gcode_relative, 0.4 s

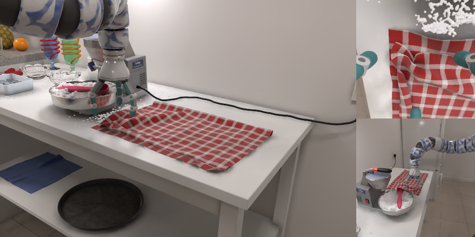R 552 -215 66, -1 1 -100, 89 -46 -1, 111, tips 0 -64 147, 55 32 146, -55 32 147. Camera -137 -893 406, 78 51 -36, 56 -83 3

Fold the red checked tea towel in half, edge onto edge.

G91 G1 X8.8 Y-7.1 Z-5.5 A0.4 B0.0 C-7.4 S111.3
